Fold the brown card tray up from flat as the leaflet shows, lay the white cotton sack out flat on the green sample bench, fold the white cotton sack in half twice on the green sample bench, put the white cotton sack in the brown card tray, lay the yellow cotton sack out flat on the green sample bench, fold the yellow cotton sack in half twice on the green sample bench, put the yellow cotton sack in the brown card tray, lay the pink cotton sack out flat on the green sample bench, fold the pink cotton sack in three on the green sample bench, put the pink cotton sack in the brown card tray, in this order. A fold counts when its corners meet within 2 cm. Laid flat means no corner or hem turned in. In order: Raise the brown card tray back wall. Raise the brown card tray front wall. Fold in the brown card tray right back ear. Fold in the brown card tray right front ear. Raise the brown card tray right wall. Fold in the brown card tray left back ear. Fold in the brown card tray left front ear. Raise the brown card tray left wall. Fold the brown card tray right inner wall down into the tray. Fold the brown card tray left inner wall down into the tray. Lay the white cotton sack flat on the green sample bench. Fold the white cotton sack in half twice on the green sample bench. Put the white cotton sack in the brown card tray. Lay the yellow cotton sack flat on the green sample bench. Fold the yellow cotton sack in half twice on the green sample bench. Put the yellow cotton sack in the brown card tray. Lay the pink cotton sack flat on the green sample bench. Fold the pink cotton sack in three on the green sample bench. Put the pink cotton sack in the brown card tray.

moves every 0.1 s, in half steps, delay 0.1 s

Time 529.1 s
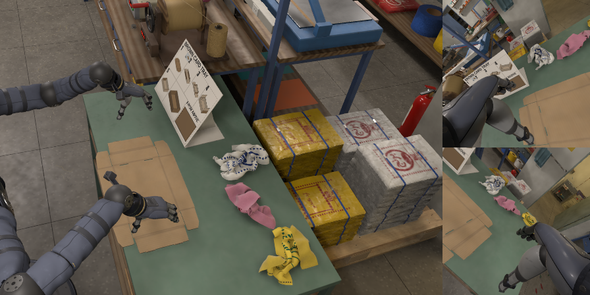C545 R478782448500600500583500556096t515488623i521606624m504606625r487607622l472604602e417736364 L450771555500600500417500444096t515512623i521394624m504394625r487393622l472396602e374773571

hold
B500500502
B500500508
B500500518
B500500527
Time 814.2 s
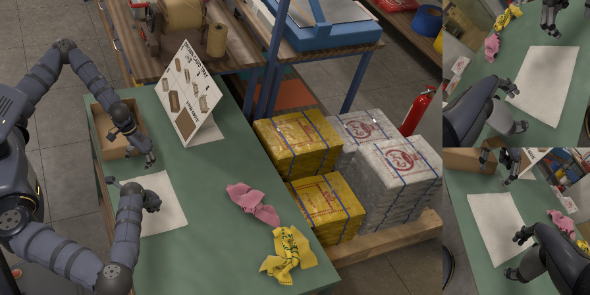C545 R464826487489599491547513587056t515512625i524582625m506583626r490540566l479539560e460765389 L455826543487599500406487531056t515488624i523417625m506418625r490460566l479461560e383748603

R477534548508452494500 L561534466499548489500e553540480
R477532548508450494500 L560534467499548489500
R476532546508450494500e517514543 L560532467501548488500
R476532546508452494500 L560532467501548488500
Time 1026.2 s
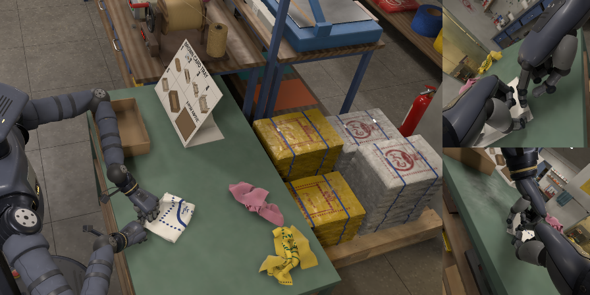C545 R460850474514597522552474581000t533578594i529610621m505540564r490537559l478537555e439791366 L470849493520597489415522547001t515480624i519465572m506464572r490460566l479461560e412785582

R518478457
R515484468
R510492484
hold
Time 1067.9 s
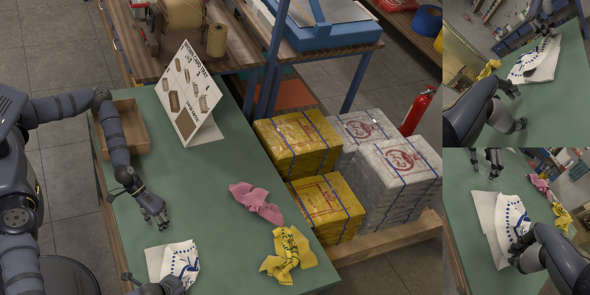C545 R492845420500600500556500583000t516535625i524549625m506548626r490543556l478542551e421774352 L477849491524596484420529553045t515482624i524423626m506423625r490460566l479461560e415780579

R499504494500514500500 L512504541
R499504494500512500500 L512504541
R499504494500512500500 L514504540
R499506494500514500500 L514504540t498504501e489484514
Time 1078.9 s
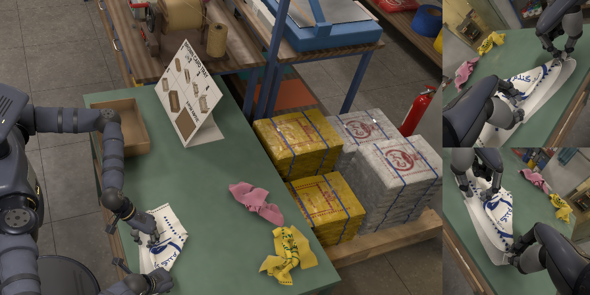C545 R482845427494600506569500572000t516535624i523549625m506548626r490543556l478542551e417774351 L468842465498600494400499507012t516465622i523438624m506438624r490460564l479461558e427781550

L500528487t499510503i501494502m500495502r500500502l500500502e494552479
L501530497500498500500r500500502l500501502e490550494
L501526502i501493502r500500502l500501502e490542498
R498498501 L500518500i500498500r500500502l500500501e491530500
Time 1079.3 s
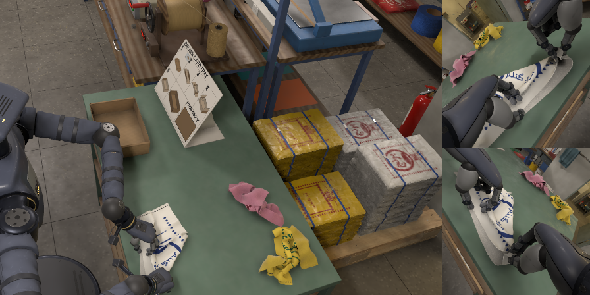C545 R482845427493600507568500573000t516535624i523549625m506548626r490543556l478542551e417773351 L469849462496600495400496502018t515469624i524435626m506436625r490460565l479461558e426793544

L500510500
Lr500500501
R500500500 Lm500499500
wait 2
L500498500499500494500m500498501e498508501
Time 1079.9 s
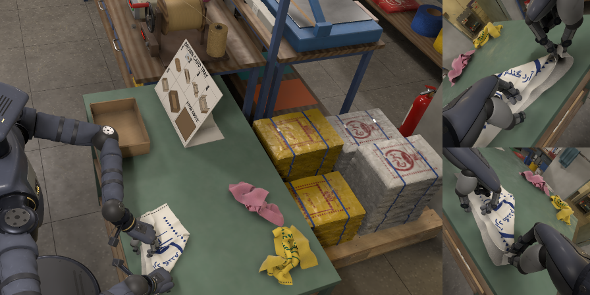C545 R482845427493600507568500573000t516535624i523549625m506548626r490543556l478542551e417773351 L469850462497600495400497502022t515472625i524435625m506435625r490460566l478461559e425797544

L500496500499500489500e496514505
L504494500498500487500m500499500e495518503
L509494500501500488500e494518501
L507502501501500493500m500501500e492522497
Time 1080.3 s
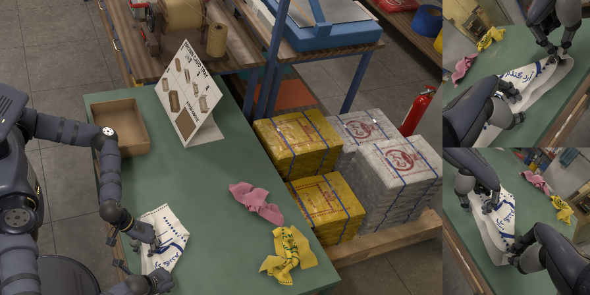C545 R482845427493600507568500573000t516535624i523549625m506548626r490543556l478542551e417773351 L469850462503600494400503502023t515472625i524435625m506434626r490460566l478461559e424799545

L504508500e492522497
L503510501e492520497
L500506500e493518499
L500504500e495512498
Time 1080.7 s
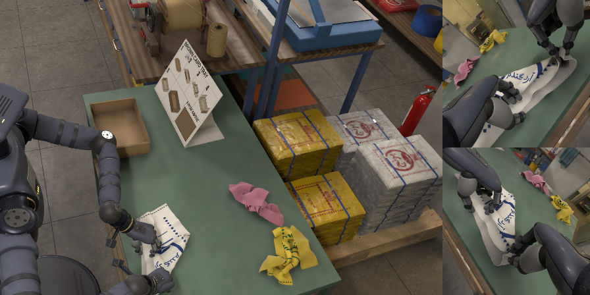C545 R482845427493600507568500573000t516535624i523549625m506548626r490543556l478542551e417773351 L471850462506600495400506502022t515472625i524435625m506435626r490460566l478461559e423803544

hold
hold
hold
L513506500t500509499i500492500m500491499
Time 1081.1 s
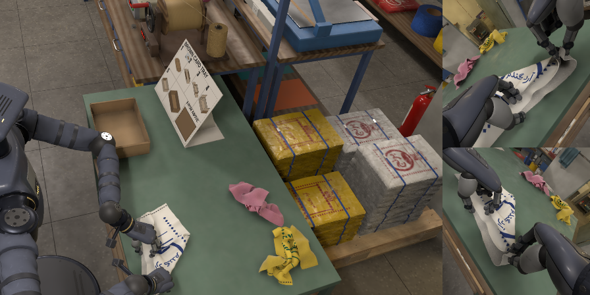C545 R482845427493600507568500573000t516535624i523549625m506548626r490543556l478542551e417773351 L471851462506600494400506502022t515472625i524435625m506435626r490460566l478461559e422805544

L527506500t500519499i500483500m500480499
L530506502t500529498i500477500m500474499
L528506502t500534497i500476500m500476500
L521506501t500531496m500486500
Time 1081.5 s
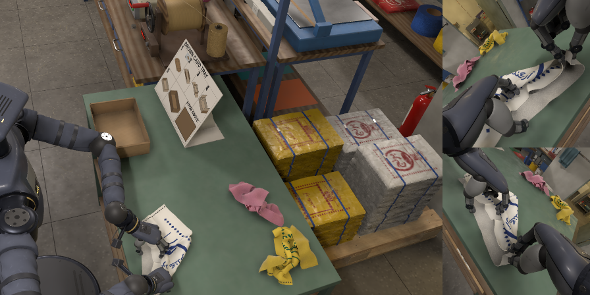C545 R482845427493600507568500573000t516535624i523549625m506548626r490543556l478542551e417773351 L476850462506600494400506502064t515492624i524415626m506412625r490460566l478461559e422804543

L513506500t502522496
Lt500510497
Lt500502500
L500502500t499494503m500501501
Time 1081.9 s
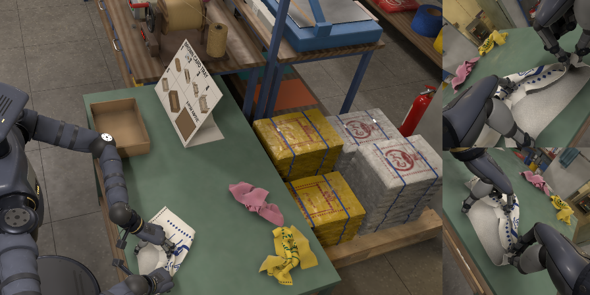C545 R482845427493600507568500573000t516535624i523549625m506548626r490543556l478542551e417773351 L478851462506600495400506502096t516518620i524404626m506403625r490460566l478461559e423804542

Lt500482505i500503500m500505500r500500499l500500499
Lt500473505i500507501m500509500r500500497l501500497
Lt500466504i499511501m500512499
Lt500474502m500508500r500500497l501499497
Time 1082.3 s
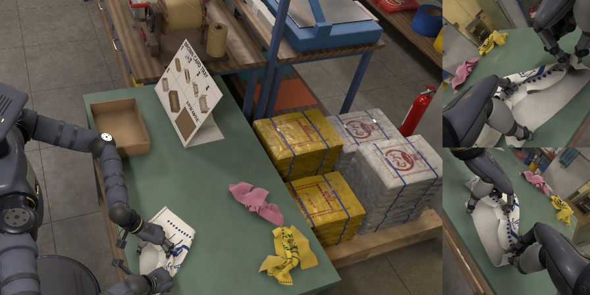C545 R482845427493600507568499573000t516535624i523549625m506548626r490543556l478542551e417773351 L478850462505600494400506502078t515503625i524408626m506410625r490460564l479461557e423804542

Lt500488500i500504500m500503500r500500497l501499498
Lt500499499i500501499m500501500r500500497l500500498
Lt500503499i500501499m500501500r500500497l500500498
Lt500501499i500503499m500504500r500500497l500500498
L501504502i500504499m500504500r500499498l500499498
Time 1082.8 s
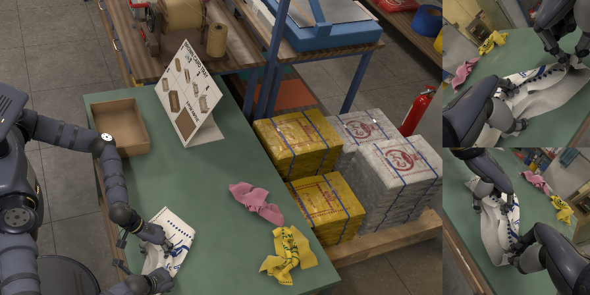C545 R482845427493600507568499573000t516535624i523549625m506548626r490543556l478542551e417773351 L478850462506600494400506502055t515486625i523415626m506416625r491460560l479460554e423804542

L501494502m500504500l500499500
L499482503i501503500m500503500r499499501l500500501
L497468504t500507500i501494501m500493501r500500505l500501504
L489460510502498499500t500516500i500485501m500484501
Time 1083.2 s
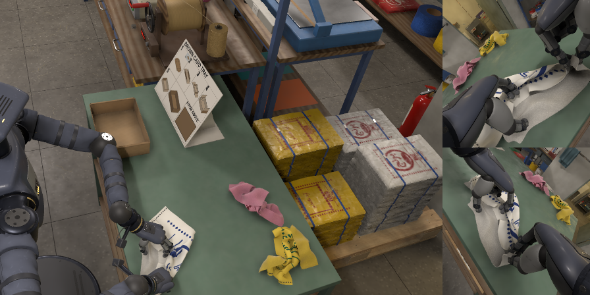C545 R482845427493600507568500573000t516535624i523549625m506548626r490543556l478542551e417773351 L478849462506600495400506502051t515486625i523419625m506421625r490459559l479459553e423803542

L502514499500500500500t500516500i500485500m500484500
Lr500500502l500500502
Lr499500502
L500498500l500500502
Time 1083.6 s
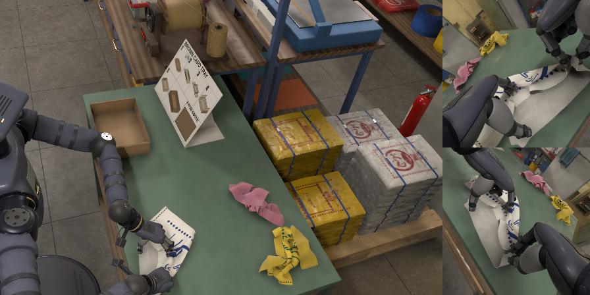C545 R482845427493600507568500573000t516535624i523549625m506548626r490543556l478542551e417773351 L478849462506600495400506502083t515503625i524404626m506404625r491460564l478461557e423804542

Lr500500502
hold
L492488506l501500501
L483470515501498502500
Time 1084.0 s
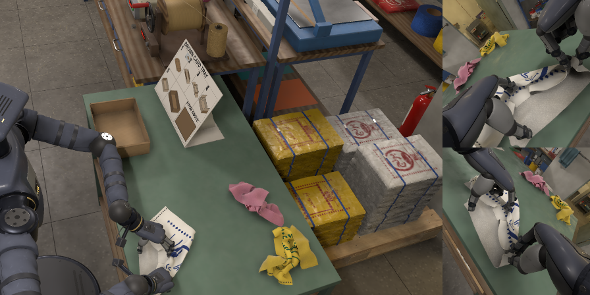C545 R482845427493600507568499573000t516535624i523549625m506548626r490543556l478542551e417773351 L478848462506600494400506502085t515504625i524404625m506403625r490460566l478461559e423804542

L476458523502498504500
L474456524502498504500e505476527
L468458534502496504500e503472537
L458460546501496506500e503456550
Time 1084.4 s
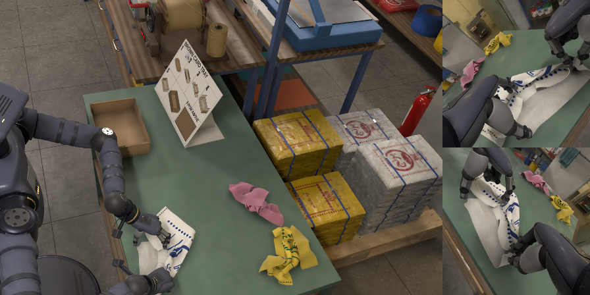C545 R482845427493600507568500573000t516535624i523549625m506548626r490543556l478542551e417773351 L474841466504600495400504501085t515504625i524404625m506403625r490460566l479461560e423800547

L457466547501498506500e499460550
L465474541503498505500
L479486524
L493496508
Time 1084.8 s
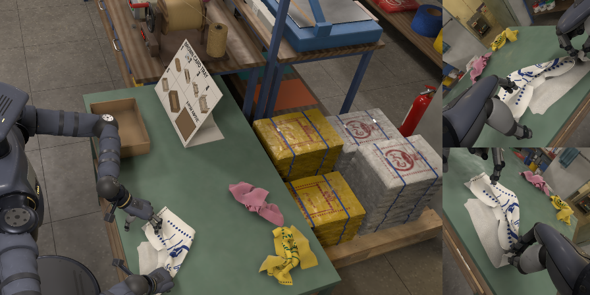C545 R482845427493600507568500573000t516535624i523549625m506548626r490543556l478542551e417773351 L465833476501600496400501499085t515504625i524404625m506403625r490460566l479461560e423793556

L499500498501500502500
L500500500
Li500501500m500501500
L501506493498498501500t500492500i500509500m500509500
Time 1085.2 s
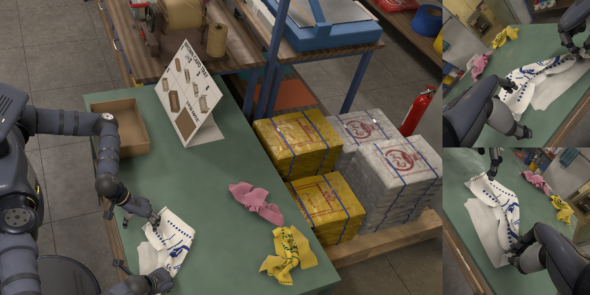C545 R482845427493600507568500573000t516535624i523549625m506548626r490543556l478542551e417773351 L464833477500600497400500498085t515504625i524404625m506403625r490460566l479461560e423793557

L504516478498496501500t500489500i500512500m500512500
L506530459498494501500t500490500i500511500m500512500
L509542446498492501500t500490500i500510500m500510500
L509546453497492499500t500491500i500505500m500505500
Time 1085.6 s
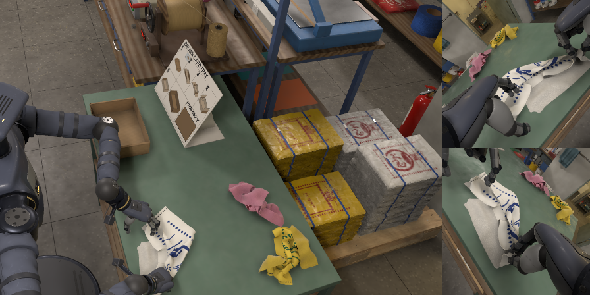C545 R482845427493600507568500573000t516535624i523549625m506548626r490543556l478542551e417773351 L465836472500600496400499495064t515494625i524415625m506415625r490460566l479461560e424795552

L505542470497494499500t500497500i500504500m500504500
L500536487t500498500e499512485
L498534496i500502500
L500530500t500490499i500506499m500505499r500500498l500500498
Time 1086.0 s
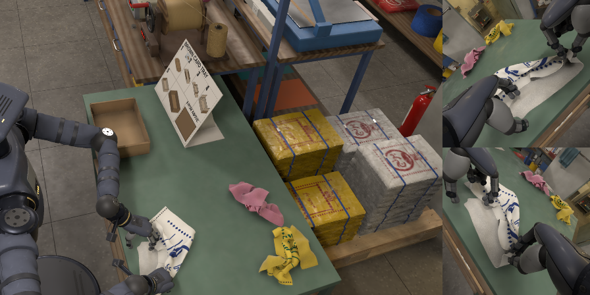C545 R482845427493600507568500573000t516535624i523549625m506548626r490543556l478542551e417773351 L466845465499600494400499491051t515487625i524421626m506421625r490460566l479461560e424800545

L501522502t500497500i500502500m500502500r500500499l500501500
L500512500t499500500i500499500m500499500r499500500
L500506500t500503500r500500501l500500501
Lt500502500i500498500
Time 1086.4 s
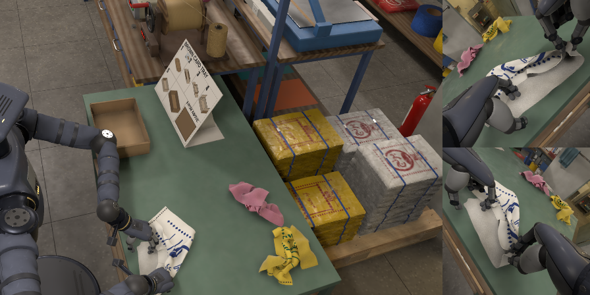C545 R482845427493600507568500573000t516535624i523549625m506548626r490543556l478542551e417773351 L466850465500600494400499491044t515483625i524424625m506423625r490460565l479461559e423802545

hold
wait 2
L500504500
L500506500
L498508501m500499501
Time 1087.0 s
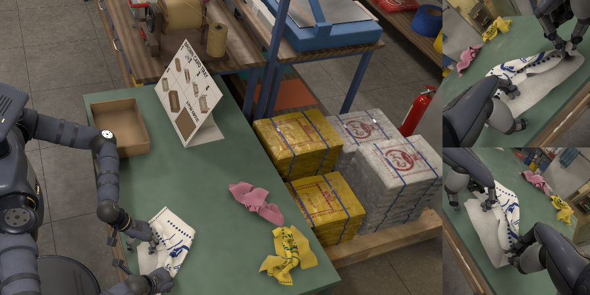C545 R482845427493600507568499573000t516535624i523549625m506548626r490543556l478542551e417773351 L466851464500600494400500491047t515485625i524422625m506422624r490460566l479461560e423803544

L498508501
Lm500498502
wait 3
Lt500494500i500505500m500504501
hold
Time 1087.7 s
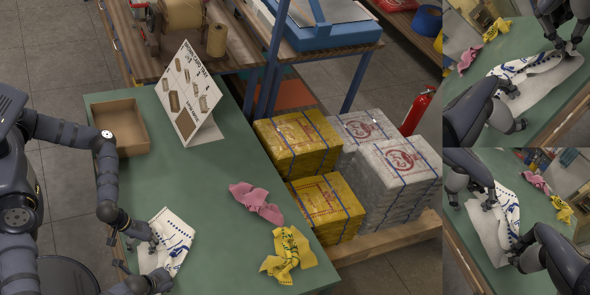C545 R482845427493600507568499573000t516535624i523549625m506548626r490543556l478542551e417773351 L466851464501600494400500491048t515485625i524422625m506422625r490460566l479461560e423803544

Li500505500m500504500
Lt500495500i500505500m500504501
L498506501t500495500i500505500m500504501
Li500505500m500504501
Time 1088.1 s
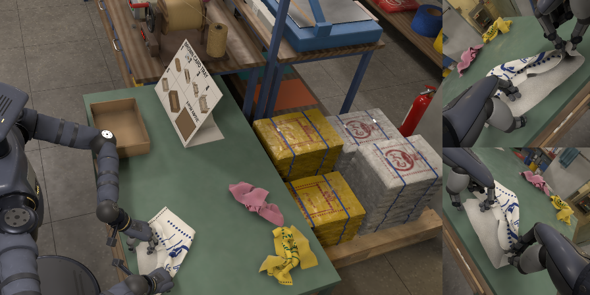C545 R482845427493600507568499573000t516535624i523549625m506548626r490543556l478542551e417773351 L466851464501600494400500491035t515478625i524429625m506428625r490460566l479461560e423803544

Lt500495500i500505500m500504501
Lt500495500i500505500m500504501
Lt500494500i500505500m500504501
Lt500493499i500505500m500505500
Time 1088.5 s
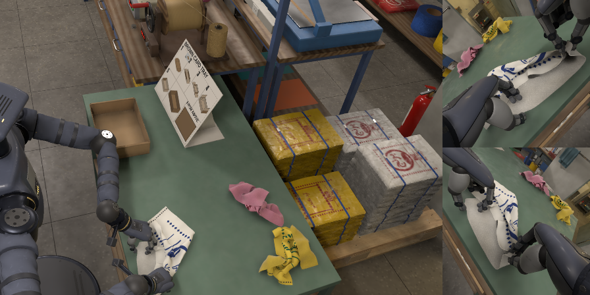C545 R482845427493600507568499573000t516535624i523549625m506548626r490543556l478542551e417773351 L466851464500600494400500491025t515474625i524435625m506433625r490460566l479461560e423803544

Lt500494499i500505500m500498500
Lt499495500i500505500
L498508501t499496500i500505500
Lt500496500i500505500
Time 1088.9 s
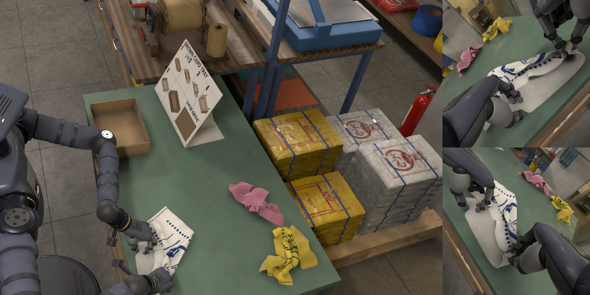C545 R482845427493600507568499573000t516535624i523549625m506548626r490543556l478542551e417773351 L466851464500600494400500491014t515467625i524441625m506434624r490460566l479461560e423803544

Lt500495500i500506500
Lt500495500i500506500
L500506500t500494499i499507499
Lt500492499i499508498
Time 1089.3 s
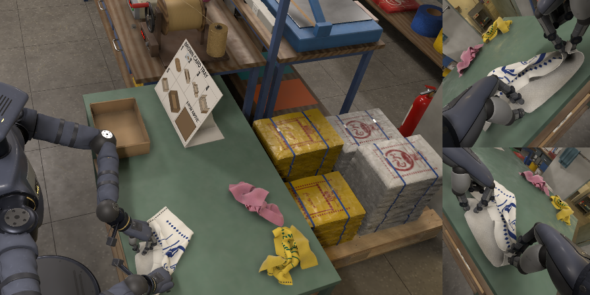C545 R482845427493600507568499573000t516535624i523549625m506548626r490543556l478542551e417773351 L466851464500600494400500491011t515465625i525445627m506432625r490460566l479461560e423803545

L501508502i499507498
Lt500493499
Lt500493499
L501506502
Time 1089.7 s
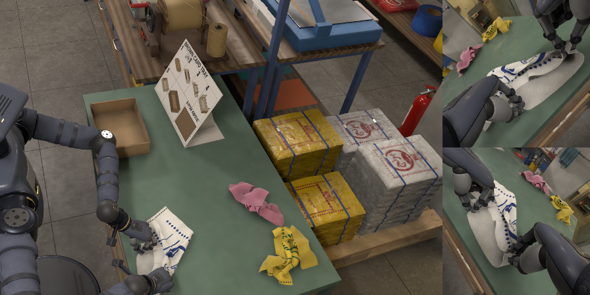C545 R482845427493600507568499573000t516535624i523549625m506548626r490543556l478542551e417773351 L466851464500600494400499491003t515460625i524452625m506432625r490460566l479461560e423803544

hold
Lt501496499i499500500
Lt501493497i499503499m500502500r500500499l500500499
Lt502489496i498505498m500504499r500500497l500500497
Lt502489496i498506498m500504499l501500497
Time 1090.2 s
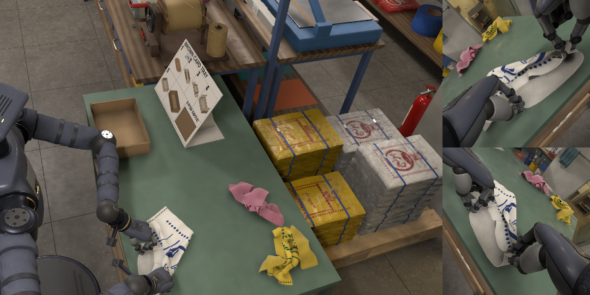C545 R482845427493600507568499573000t516535624i523549625m506548626r490543556l478542551e417773351 L466851464500600494400499491000t514456624i524451625m506433625r490460565l479461559e423803544

Lt502489496i498506498m500504499r500500497
Lt503484493i497509496m500506498r500500497l501499498
Lt504482491i496511495m500507497l500500498
L501498502t504482491m499506498r500500497l500500498
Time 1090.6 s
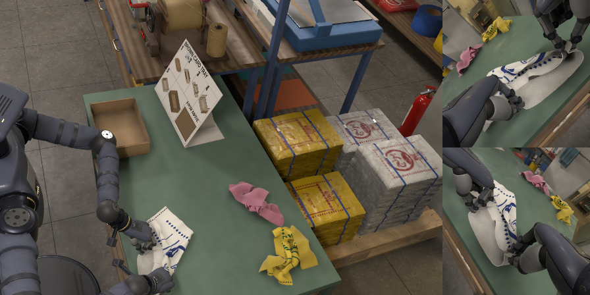C545 R482845427493600507568499573000t516535624i523549625m506548626r490543556l478542551e417773351 L466851464500600494400499491000t513452623i524452625m506437623r490460562l479460556e423803544

L501492502r500500497l500500498
L500470500t505483492l500499498
L498448501r500499498l500499498
L497446499r499499498l500499498
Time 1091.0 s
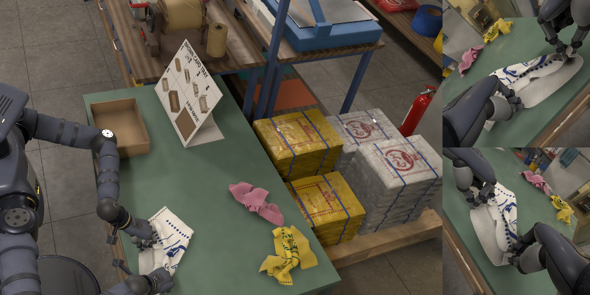C545 R482845427493600507568500573000t516535624i523549625m506548626r490543556l478542551e417773351 L466847464500600494400499491000t512449621i522455624m505437624r491460559l479460553e423802545

L500458500
L500476500r499499499l500499499
hold
Lr500498499
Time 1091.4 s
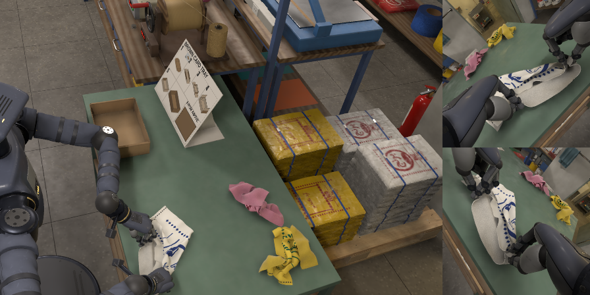C545 R482845427493600507568500573000t516535624i523549625m506548626r490543556l478542551e417773351 L466839464500600494400499491000t512449621i522455624m505436624r490459557l478459551e424798545

hold
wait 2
R495480512499502498500 L496484513502498499500
R491458527497504499500 L490464530e504472525
R486434543496506497500 L484444548503496501500e508434547
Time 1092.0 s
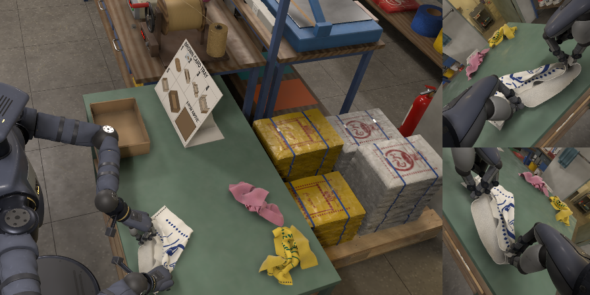C545 R482842429494600507569499573000t516535624i523549625m506548626r490543556l478542551e417773351 L466837466500600495400500491000t512449621i522455624m505436624r490457556l478458551e425797545

R483418554495508496500 L480430562503496501500e507408557
R482410556495510496500 L478422567504496500500e498418562
R482408556495510496500 L478420567504496500500e490442555
R480410557495510498500 L479422565505496502500e486452552
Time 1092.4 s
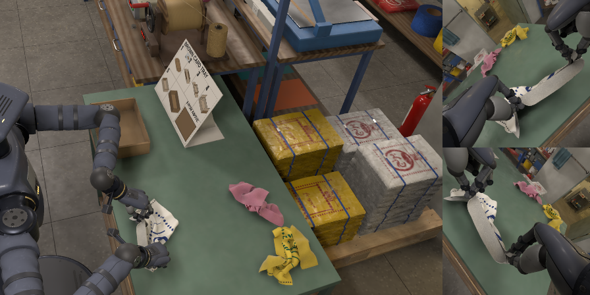C545 R478825440497600504573500568000t516535624i523549625m506548626r490543556l478542551e420773352 L461822479501600497401501488000t512449621i522455624m505436624r490457556l478458551e425782557

R481412559495510498500 L480422566504496503500
R481414559496510497500 L479424569504494503500e474424558
R480416562496510497500 L478426572e462398562
R479424565496510502500 L476428575501494502500e455424566
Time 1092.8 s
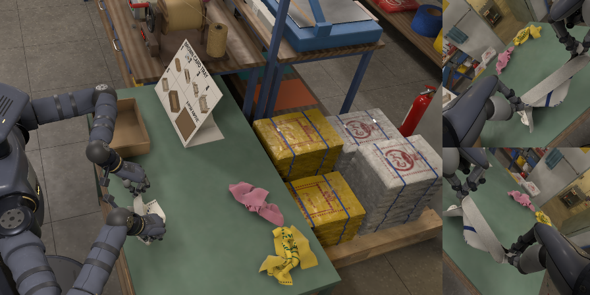C545 R474805452500600501578500562000t516535624i522549625m506548626r490543556l478542551e432771358 L457805494500600500401500484000t512449621i522455624m505436624r490457556l478458551e421769568

R478432567497510504500 L474432581500494504500e451456563
R480434571497510504500 L476434582500494504500
R480434571497512504500 L476434582500494504500
R477434570499512503500 L475434582500496504500e436466560
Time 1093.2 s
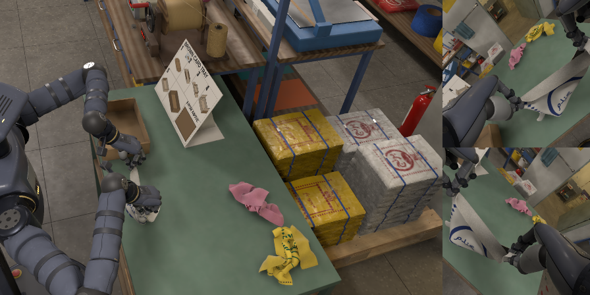C545 R470790467497600499583503556000t516536624i522549625m506548626r490543556l478542551e449763373 L452790511498600500402498480000t512448621i522455624m505436624r490457556l478458551e411757583

R475434566499510503500 L474432581500496504500e427452555
R472432559497510504500 L470430569498494505500e435460544
R465432547496508506500 L465430554497496508500e447468529
R455430516496504513500e500442545 L453430522496498513500e454446510
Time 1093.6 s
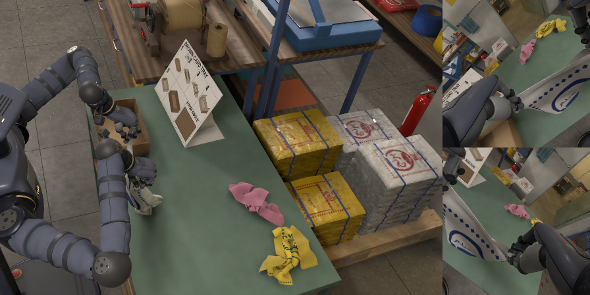C545 R464775481495600498587506548000t516536624i522549625m506548626r490543556l478542551e459752392 L446775528495600498403494476000t512448621i522454624m505436624r490457556l478458551e397749594

R443426489492502520500e488444520 L442426492494498519500e456422493
R434426473492500520500e475438504 L434424473493500522500e458418483
R428434469492500520500e465434493 L428432469493500522500e463432481
R423462468492500520500e465448484 L423462468492500520500e476458488
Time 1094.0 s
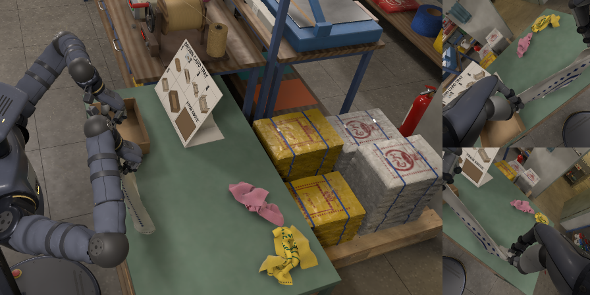C545 R451760479482598493586520546000t516536624i523550625m506548626r490543556l478542551e457739398 L432759526481598493405480477000t512448621i522454624m505436624r490457556l478458551e387734594

R417494470492500520500e476474483 L419496469492500520500e485482497
R423530472492500520500e489498483 L423532472492500520500
R434552473492500520500 L433554474494500519500
R453558479493500517500 L452558480495500516500
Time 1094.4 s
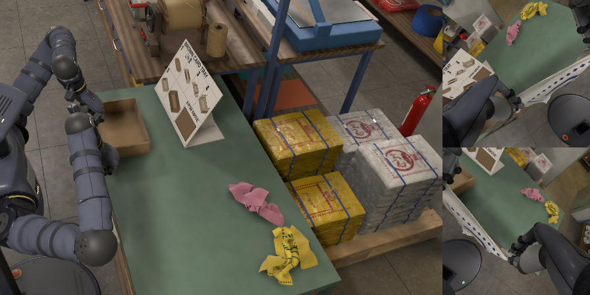C545 R433761472468594487583534545000t516536624i523550625m506548626r490543556l478542551e451732394 L414760519468594488409466478000t512448621i522454624m505436624r490457556l478458551e382729593

R471550488496500513500 L471550488496500513500
R488530495497500508500 L489530497497500508500
R497510499
hold
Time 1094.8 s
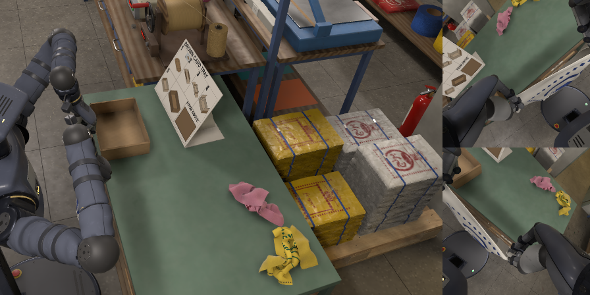C545 R427769470461591485580542543000t516536624i523550625m506549626r490543556l478542551e452736392 L409769517461591486411459479000t512448621i522455624m505436624r490457556l478458551e383732595

hold
hold
L500500500
R503500501
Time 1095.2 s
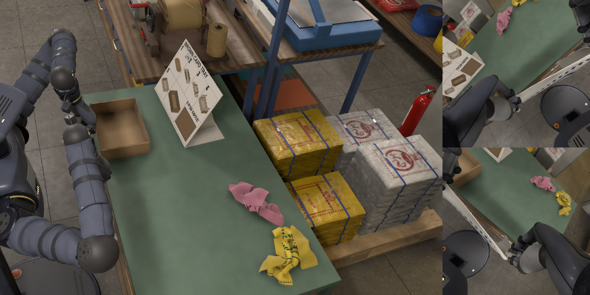C545 R427769470461591485580542543000t516536624i523550625m506549626r490543556l478542551e452736392 L409769517461591486411459479000t512448621i522455624m505436624r490457556l478458551e383732595

hold
hold
hold
hold
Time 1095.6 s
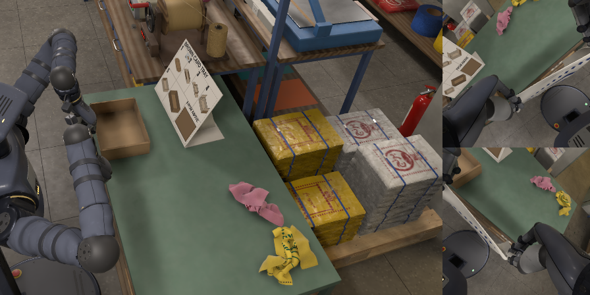C545 R427769470461591485580542543000t516536624i523550625m506549626r490543556l478542551e452736392 L409769517461591486411459479000t512448621i522455624m505436624r490457556l478458551e383732595

hold
hold
hold
hold
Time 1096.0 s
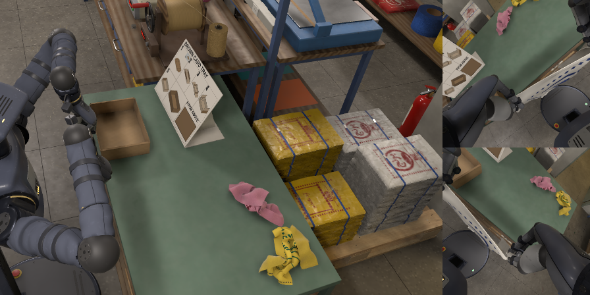C545 R427769470461591485580542543000t516536624i523550625m506549626r490543556l478542551e452736392 L409769517461591486411459479000t512448621i522455624m505436624r490457556l478458551e383732595

hold
hold
hold
hold
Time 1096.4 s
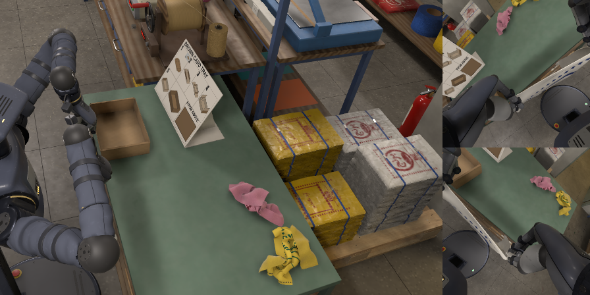C545 R427769470461591485580542543000t516536624i523550625m506549626r490543556l478542551e452736392 L409769517461591486411459479000t512448621i522455624m505436624r490457556l478458551e383732595

hold
hold
hold
hold
